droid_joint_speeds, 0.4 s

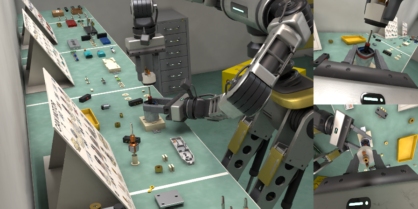R joints 107 17 -102 97 -75 81 -12, 410 -17 166, 0 0 -100, 100 -1 0, 39. L joints 64 36 -119 117 -59 -57 -60, 408 -10 73, 73 -68 -3, -68 -73 0, 49. Torso joints 380. Base. Camera 761 1381 642, -24 -90 -37, -96 28 -8

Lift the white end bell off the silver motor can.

[0.05, 0.49, -0.01, 0.28, -0.03, 0.07, -0.20, 0.73, 0.00, 0.00, 0.00, 0.00, 0.00, 0.00, 0.00, 0.64, 0.000, 0.000, 0.000, 0.000]
